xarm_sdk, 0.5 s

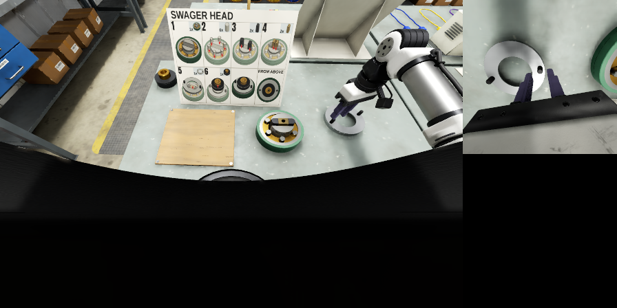R 612 -387 56, 0 0 -100, -31 95 0, 30. Base. Head 0 63. Camera 233 0 483, 45 0 -89, 0 -100 0
arm.set_servo_cartesian([611.9, -386.9, 56.1, 179.9, 0.0, -161.9])
arm.set_gripper_position(230)
base.move(0.0, 0.0, 0.0)
head.move(-0.1, 63.0)

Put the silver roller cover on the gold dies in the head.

arm.set_servo_cartesian([612.9, -387.0, 44.6, 180.0, 0.0, -161.9])
arm.set_gripper_position(206)
base.move(-0.2, 0.0, 0.0)
